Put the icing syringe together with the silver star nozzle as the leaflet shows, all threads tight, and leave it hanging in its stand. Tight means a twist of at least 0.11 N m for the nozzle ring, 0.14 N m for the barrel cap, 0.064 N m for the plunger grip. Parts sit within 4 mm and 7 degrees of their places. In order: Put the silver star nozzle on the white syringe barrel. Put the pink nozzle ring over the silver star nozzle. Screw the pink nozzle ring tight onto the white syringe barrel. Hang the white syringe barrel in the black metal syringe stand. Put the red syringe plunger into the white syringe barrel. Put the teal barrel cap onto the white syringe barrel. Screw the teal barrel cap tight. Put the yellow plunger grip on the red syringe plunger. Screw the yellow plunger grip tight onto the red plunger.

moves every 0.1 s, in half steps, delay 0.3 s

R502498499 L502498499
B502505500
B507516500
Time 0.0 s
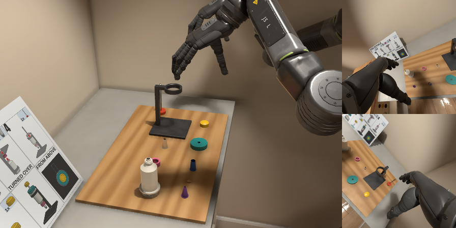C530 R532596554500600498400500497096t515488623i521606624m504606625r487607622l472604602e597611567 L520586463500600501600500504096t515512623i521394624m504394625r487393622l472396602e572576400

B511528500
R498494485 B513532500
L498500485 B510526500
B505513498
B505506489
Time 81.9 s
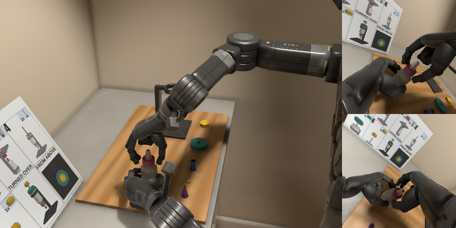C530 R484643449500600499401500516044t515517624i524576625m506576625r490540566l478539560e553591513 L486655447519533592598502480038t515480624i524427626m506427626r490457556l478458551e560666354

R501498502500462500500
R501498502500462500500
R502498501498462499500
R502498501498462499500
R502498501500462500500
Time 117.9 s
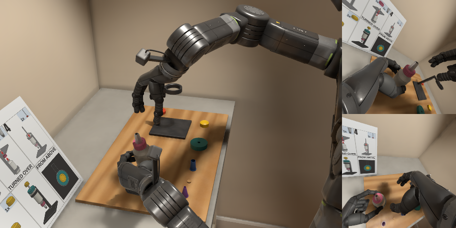C530 R485611457485597481443507582062t515508624i524585625m507586625r490540566l478539559e556571510 L481635443520515597597485483038t514480624i524428625m507427625r490457556l478458551e553664356

R507480517484502512500 L486480485521496473500
R508482515483502514500 L487484488521496473500
R508484515483500514500 L487484488520494475500
R507484512484500512500 L489482488520494475500
R507486511484500512500 L488482490520494475500
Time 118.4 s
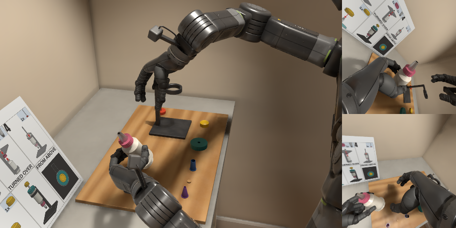C530 R486606462474591468442512581062t515508624i524585625m507586625r490540566l478539559e560572521 L477629439516492598592465482038t515481624i524428625m507427625r490457556l478458551e553665358

R508488509486500512500e512522529 L490482491520494475500
R508488509486500512500e512526529 L492484493520496475500
R506488506483500514500 L494484494520496475500
R507488504483500514500 L493482496520494475500e505508525
R508490502484500512500 L495482496520494475500
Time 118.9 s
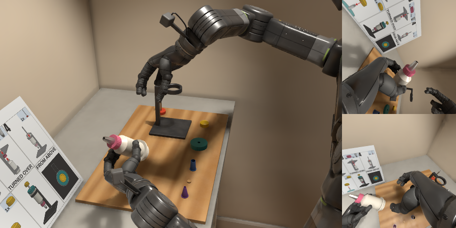C530 R487602464464582456440516579062t515508624i524585625m507586625r490540566l478539559e564577529 L473624436506471596583449479038t515481624i524428625m507427625r490457556l478458551e554666361

R508490502484500512500 L497480497522494475500
R506492502483500514500 L497482497520494475500
R506494500483500514500 L498482499520496475500
R507492498484500512500 L499480502520496475500
R505492497484500512500 L501480502521494473500
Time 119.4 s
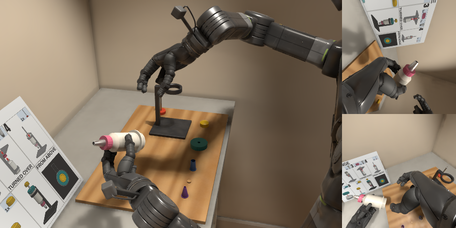C530 R488599464455570445438521576062t515508624i524585625m507586625r490540566l478539559e567583535 L470619434493454588571435471038t515481624i524428625m507427625r490457556l478458551e555668367

R505494497483500514500 L501482502520494475500
R505496497483500514500 L501480502522496475500
R503494497484500512500 L503480505520496475500e503502511
R502494494484500512500 L505480506520494475500e502500499
R500496492483502514500 L505480504520494475500e503500503
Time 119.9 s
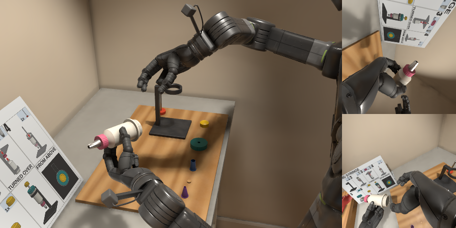C530 R488597463448556435436524573062t515508624i524585625m507586625r490540566l478539559e570589539 L469615434477442578556426462038t515481624i524428625m507427625r490457556l478458551e557670373

R500498487483502514500 L505480506520496475500e500500506
R496500484486500512500 L506478508520496475500e496500505
R491502481489500509500 L506480508517496478500e498502512
R490504478489500507500 L506482506516496482500e501502523
R491504481 L505488506512498487500
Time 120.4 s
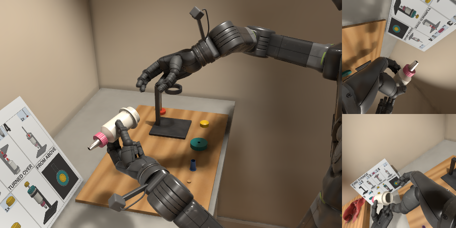C530 R487596460442540429434527570062t515508624i524585625m507586625r490540566l478539559e571596540 L469610435460436565540423450038t516481624i524428626m507427625r490457556l478458551e557670374

R493504488 L505490506507498490500
R497500495499500502500
hold
hold
hold
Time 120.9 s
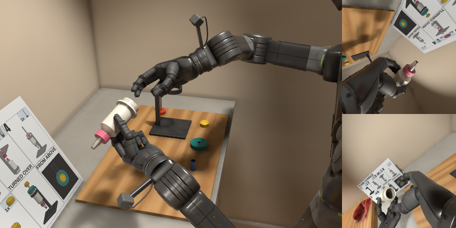C530 R484597456440533427432528568062t515508624i524585625m507586625r490540566l478539559e569599537 L469607436449436557531424442038t516481624i524428626m507427625r490457556l478458551e557670378

R499498498t500503500i500499500m500499500e498490499
R495498496502498499500t500510500i500496500m500496500r500500499l501501500e497490497
R492500493t500503500i500499500m500499500r500500499e492494491
R488502490501498496500t500509500i500495500m500495500r500500498l500501499
R487506488501498496500t500496500i500499500m499500500r500500501l500500501
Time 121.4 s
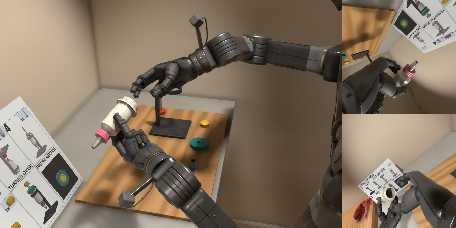C530 R484597455440533427432528568061t515510624i524585625m507585625r490540566l478539559e568598537 L469607436449436557531424443038t516481624i524428626m507427625r490457556l478458551e557670378

R486506485502498499500i500501500r500500501
R486508485502498499500i500502500m500501500 Lt502469491
R487506488
R487506488501498498500
R487506488501498498500
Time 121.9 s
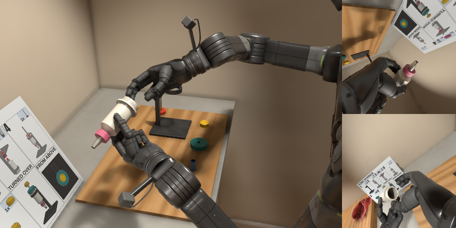C530 R480599452443536426431528567056t515512624i524583625m506583625r490540566l479539560e565598534 L469607436449436557531424443038t516481624i524428626m507427625r490457556l478458551e557670378

R489504488
R493502489
R496502493
R497500495
R501500498
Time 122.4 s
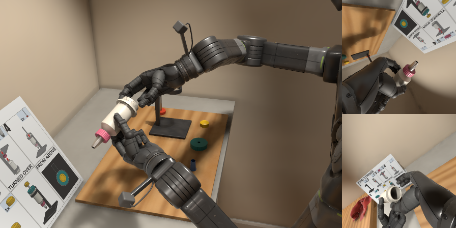C530 R476601449444537426431529566057t515511624i524583625m506583625r490540566l479539560e563598530 L469607436449436557531424443038t515481624i524428625m507427625r490457556l478458551e557670378

R502498501
hold
hold
Rt500504500i500497500m500497500
Rt500506500i500495500m500495500
Ri500495500m500495500
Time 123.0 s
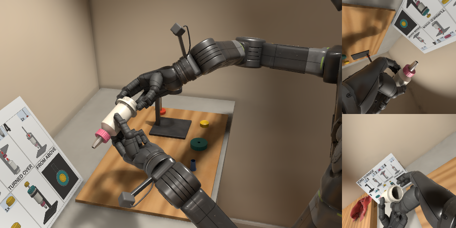C530 R475602448444537426431529566057t515511624i524583625m506583625r490540566l479539560e562599530 L469607436449436557531424443038t515481624i524428625m507427625r490457556l478458551e557670378

R504498501t500505500i500495500m500495500
Rt500504500i500495500m500495500
Rt500504500i500495500m500495500
Rt500504500i500495500m500495500
Rt500499500i500499500m500495500
Rt500501500i500499500m500499500
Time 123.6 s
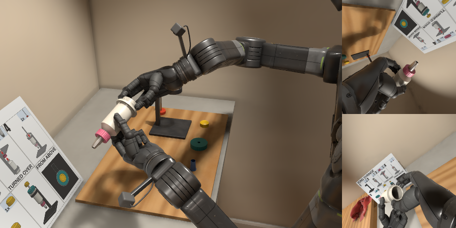C530 R476602448444537426431529566042t515518624i524575625m506575625r490540566l479539560e562599530 L469607436449436557531424443038t515480624i524428625m507427625r490457556l478458551e557670378

Rt501513498i499494499m500496499r500500498l500500499
Rt502526494i499488497m500491496r500500497l500500497
Rt503533490i498484496m499486495l501500497
Rt503531491m499486495r500500497
Rt503531491i498483496m499485495r500500497l501501498
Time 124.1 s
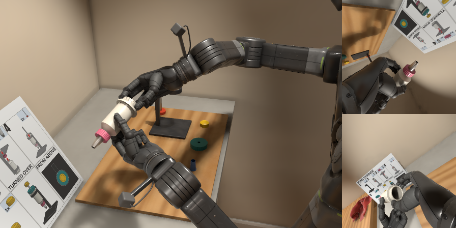C530 R476602448444537426431529566039t515519624i524573626m506572625r490540565l479539559e562599530 L469607436449436557531424442038t515480624i524428625m507427625r490457556l478458551e557670378

Rl501500498
Rr500500497l500500498
Rl500500498
hold
Rt503532490r500501497l500501498
Lt504469490m499514496
hold
Rr500501499l500501499
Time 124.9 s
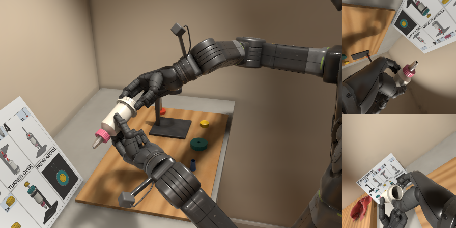C530 R476602448444537426431529566037t515520624i524573625m506571625r490541558l478540553e562599530 L469607436449436557531424442038t515480624i524428626m507427625r490457556l478458551e557670378

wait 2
Rr499501499l500501499 Lt501484497i499509498m500508498
Lt499500500i500501500m500501500
Lt500501500i500499500m500499500
Lt500501500i500498500m500498500
Lt500501500i500498500m500498500
Lt500502500i500498500m500497500
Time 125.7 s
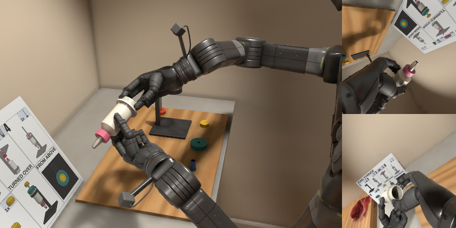C530 R476602448444537426431529566037t515520624i524573625m506571625r490542556l478542551e562599530 L469607436449436557531424443041t515482624i524426626m506426626r490457556l478458551e557670378

Lt500507500i500493500m500492500r500501504l500501503
Lt500511500i499489500m500488500
Lt500509500m500491499r500502507l501502506
Lt500505500m500496499l500501504
Lt500501500r500499503l500500503
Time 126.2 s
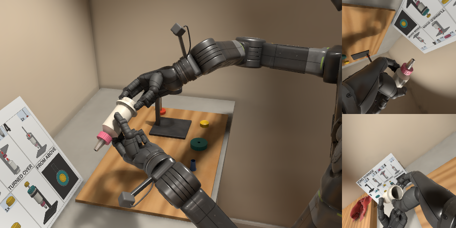C530 R476602448444537426431529566037t515520624i524573625m506571625r489542556l478542551e562599530 L469607436449436557531424443056t515489624i524418626m506417626r490458559l478459553e557670378

Lr500500502l500500502
Lr500500502
hold
Ll501500501
Lr500501501
hold
L506502495t500497500i500503499m500503500l500501501
L512510489
L520522481499500502500t500496500i501500500m500502500e530508469
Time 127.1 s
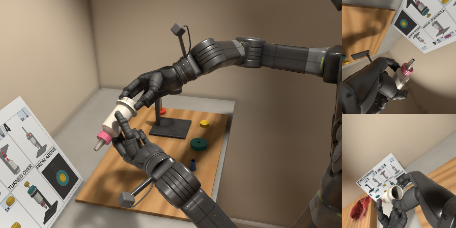C530 R476602448444537426431529566037t515520624i524573625m506571625r489542556l478542551e562599530 L469607436449436557531424443065t515493624i523413626m506413625r490460566l479460559e557670378

L528532475497500503500t501487499i500504500m500506499r500500498l500500498e542508452
R504494501502498499500 L532540470493500508500t500499500i500501500m500501500r500499500l501500500e550508446
R505488504507498498500 L533544468490498514500t500502500i500501500r500500501e554506447
R503482509511496497500 L530542471484498518500r500500501
R505478512514494494500 L525536478482500519500
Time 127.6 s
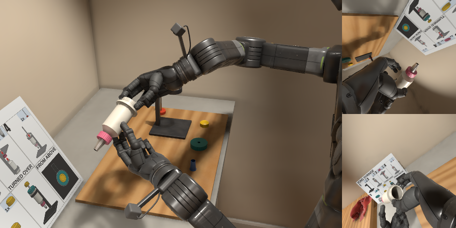C530 R476602448445538426431529566037t515520624i524573625m506571625r489542556l478542551e562598530 L474614431451436559533424444050t515484624i524418625m506419624r490460565l478461558e565672370

R506474516517492493500e503456505 L521528487481500521500e525492453
R507472519519492493500 L515522492480498523500e516490453
R506474521521492492500 L512518495480498523500
R507474519521492492500 L509514497481498521500
R509472519521490492500 L507510498481500521500
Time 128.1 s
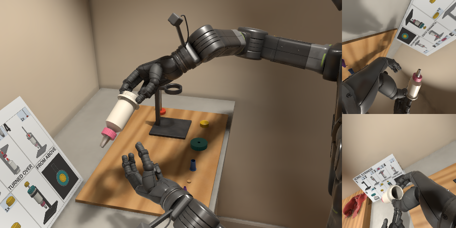C530 R477597451451550429428523566037t515520624i524573625m506571625r489542556l478542551e563589531 L480623426461438568547423457058t515489624i524417625m506417625r490460566l479461560e574671357

R510472522521490492500 L508510502481500521500
R509474526521492492500 L509508505480498523500
R507476525521492492500 L510506509480498523500
R509478526521492492500 L510506514478500523500
R510478524521490492500 L510508516479500521500
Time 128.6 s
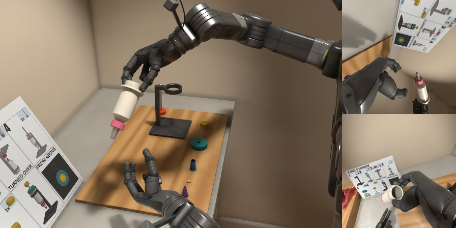C530 R479592457461567437425516564037t515520624i524573625m506571625r489542556l478542551e564580530 L482627426472444578563428470058t515489624i524417625m506417625r490460566l479461560e575669351

R511480526521490492500 L511506520481498521500
R510478528521492492500t502531490r500501500 L511504524481498521500
R512480529523492492500 L515502527480498523500
R514482529521492492500e507468498 L515502532480498523500
R516484530521492492500 L517502534481498521500
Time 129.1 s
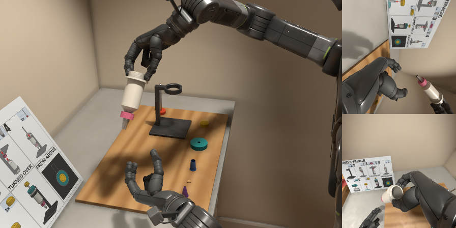C530 R481588464471581449421510560037t515520624i524573625m506571625r490542556l478542551e565573529 L484630431481454587576437484058t515489624i524417625m506417625r490460566l479461560e574669350

R517482532521492492500 L518502539481500521500
R517486534521490492500 L520504544479500521500
R516486536521490492500 L517502547479498521500
R516490538521492492500 L517502549481498521500
R518490539521492492500 L520502552480500523500
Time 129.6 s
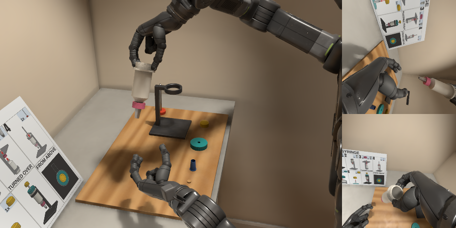C530 R484584473482591464417505555037t514520624i524573625m506571625r490543556l478542551e567567529 L489632441488468594588452494058t515489624i524417625m506417625r490460566l479461560e574670354

R516492543521492492500 L521504556481500521500
R517490547521490492500 L521502561481498521500
R518490551521492492500 L522500565481498521500e494514548
R520494552519492493500e520488517 L521500567482498519500e481508534
R520498552516494494500 L519500568482498518500e473502527
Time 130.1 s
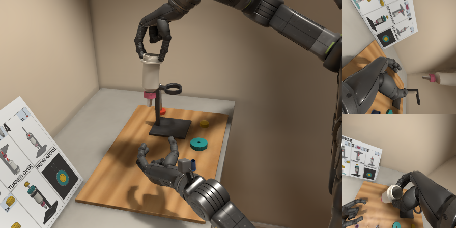C530 R488583484491598481413502549037t514520624i524573625m506571625r490543556l478542551e570563531 L493634455492482598595470502058t515489624i524417625m506417625r490460566l479461560e574673366

R519494554514494496500 L519498568484500518500e471496527
R519496554512494495500 L520500567487500517500e470496529
R519496554509496497500 L518500566487500515500e468494530
R517498555507498496500 L515500567488500511500e465492533
R515498555505498497500 L513500569490500512500e464490535
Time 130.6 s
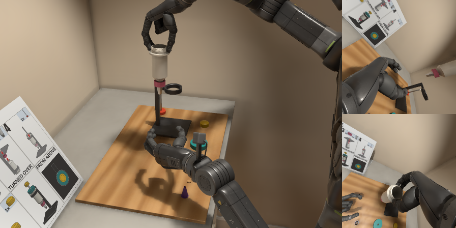C530 R493582499497600494410500544037t514520624i524573625m506571625r490543556l478542551e576562536 L498635473493496600599487506058t515489624i524417625m506417625r490460566l479461560e568673374

R515500555 L513504569491498510500e473492542
R517500555502500501500 L513504567493498508500e488496553
R519500556 L513502567494500506500
R519502556 L513502569494500506500
R517508553 L511500568496500505500
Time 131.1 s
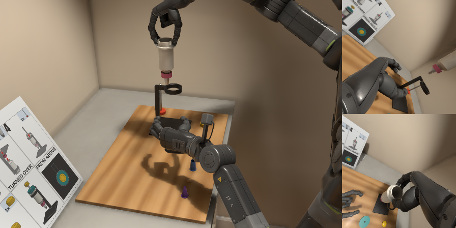C530 R497583514499600498409500542037t514520624i524573625m506571625r490543556l478542551e582564543 L501636491492504600600497508058t515489624i524417625m506417625r490460566l479461560e561672384

R515514553 L511502568497500503500e494488555
R513518546 L509502561497500503500e477482541
R510520536 L505502552e472482531
R508520521 L502500540e477486527
R506516508 L502498528e482488519
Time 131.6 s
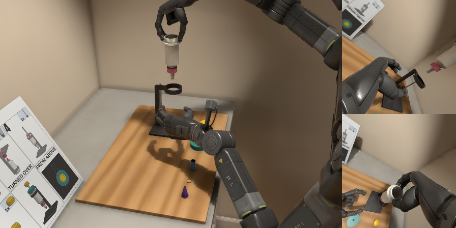C530 R501586528499600498409499543037t514520624i524573625m506571625r490543556l478542551e589568550 L504638509492508599600502508058t515489624i524417625m506417625r490460566l479461560e560669399

R504510501 L504496516e488492511
hold
hold
hold
Rt504531490m500486495 L501498498
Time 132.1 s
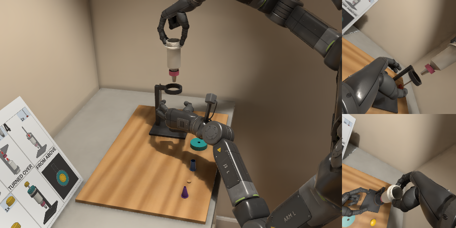C530 R502590532499600499409499543037t514520624i524573625m506571625r490543556l478542551e592571552 L504638516492508599600502508058t515489624i524417625m506417625r490460566l479461560e556667403

hold
R499496496
R500496494
R500496494
hold
hold
